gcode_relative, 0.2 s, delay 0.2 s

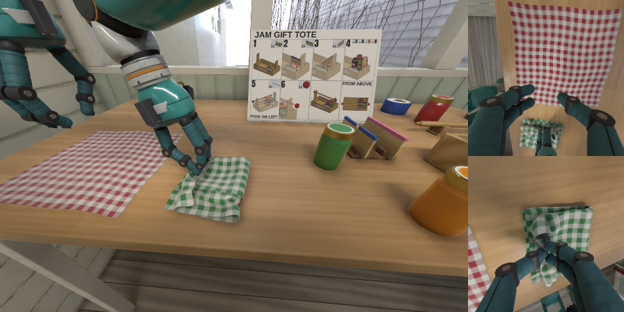R 424 103 34, -5 -29 -95, -13 -95 30, 0, tips 0 -7 146, 12 5 147, -12 6 147. L 422 296 131, 0 0 -100, 100 -1 0, 35, tips 0 26 145, 12 -26 147, -12 -25 146. Base. Head 5 35. Camera 196 8 219, 82 7 -57, 9 -100 0

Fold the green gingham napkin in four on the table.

T1 G91 G1 X-0.2 Y0.6 Z-0.1
T1 M100 (middle) 0.0 1.4 0.5
T2 G91 G1 X0.0 Y0.0 Z0.0 A0.0 B0.0 C0.0 S35.2
